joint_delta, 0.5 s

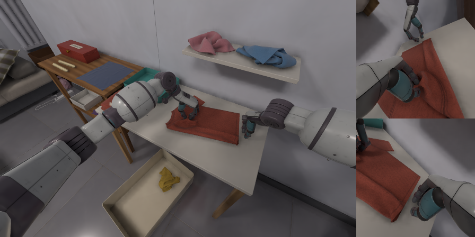R joints 95 54 -88 107 44 -63 64, 727 -227 775, -11 -1 -99, 99 0 -11, 14, tips 21 41 153, 30 75 155, 6 75 155. L joints 73 29 -46 81 75 -72 -46, 787 81 766, 0 0 -100, -22 97 0, 9, tips 22 -44 152, 30 -73 154, 6 -74 154. Torso joints 430. Base. Head 12 48. Camera 216 16 1382, 65 14 -74, 21 -98 0

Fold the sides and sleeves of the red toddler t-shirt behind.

R500500500500500500500501t500500500i500500500m499500499 L500500500500500500500491t504468487i499524491m501514496 B500500500 E500500
